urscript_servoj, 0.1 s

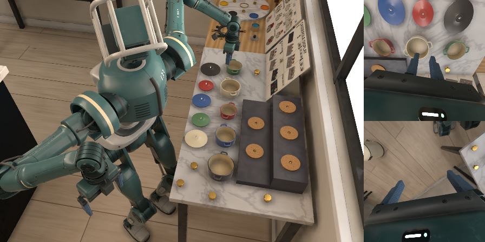R joints 43 92 -10 126 -67 116 -140, 275 -381 350, 0 0 -100, 0 100 0, 110. L joints 55 140 -84 116 107 -63 -9, 102 583 193, 0 0 -100, -30 95 0, 27. Torso joints 426. Base. Camera 737 -598 1216, -41 52 -75, 78 63 1
servoj([0.7557, 1.6101, -0.1687, 2.1960, -1.1750, 2.0179, -2.4432]) # right
rq_move(0) # right
servoj([0.9529, 2.4369, -1.4680, 2.0248, 1.8738, -1.1006, -0.1515]) # left
rq_move(192) # left
set_torso([0.426])
set_base([0.000, 0.000, 0.0000])

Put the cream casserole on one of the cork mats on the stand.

servoj([0.9674, 2.4326, -1.4945, 2.0595, 1.8381, -1.0798, -0.2557]) # left
set_base([0.000, 0.000, -0.0004])
